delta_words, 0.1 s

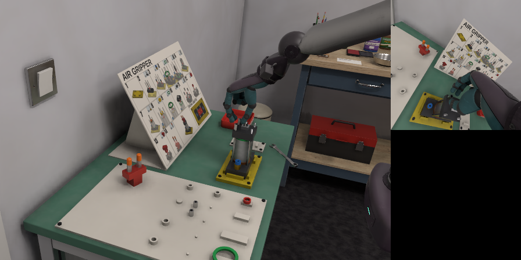R 142 419 903, 1 100 -1, -87 1 49, 14, tips 15 32 124, 24 61 126, 6 61 126, -10 40 66, -21 39 59. Base. Camera 588, 3 46 89, 100 -6 0

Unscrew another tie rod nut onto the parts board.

R left 2 down 5 tipaway 1 cw 19 close 1t500500500i500500500m500501500r500500500l500500500
